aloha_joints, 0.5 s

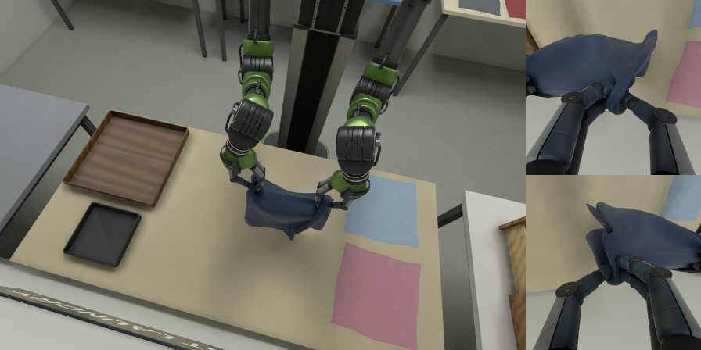R joints -13 25 95 -23 -108 -95, 627 -97 310, 14 34 -93, -23 92 31, 2, tips 0 -8 144, 12 10 146, -12 12 147. L joints -11 25 96 -23 -109 -96, 626 109 312, 14 -34 -93, 22 93 -31, 0, tips 0 13 143, 12 -2 144, -12 -1 146. Torso joints 779. Base. Camera 956 -1 1016, -46 -9 -88, -25 97 3
[-0.200, 0.439, 1.677, -0.407, -1.898, -1.673, 0.00, 0.000, 0.013, 0.143, 0.012, -0.002, 0.144, -0.012, -0.001, 0.146, -0.224, 0.443, 1.664, -0.410, -1.890, -1.658, 0.01, 0.000, -0.008, 0.144, 0.012, 0.010, 0.146, -0.012, 0.012, 0.147, 0.779, 0.000, 0.000, 0.000]

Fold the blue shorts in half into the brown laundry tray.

[-0.200, 0.454, 1.686, -0.415, -1.907, -1.680, 0.00, 0.000, -0.009, 0.131, 0.012, 0.014, 0.135, -0.012, 0.019, 0.134, -0.222, 0.458, 1.672, -0.412, -1.901, -1.665, 0.00, 0.000, 0.017, 0.129, 0.012, -0.010, 0.136, -0.012, -0.010, 0.136, 0.780, 0.000, 0.000, 0.000]
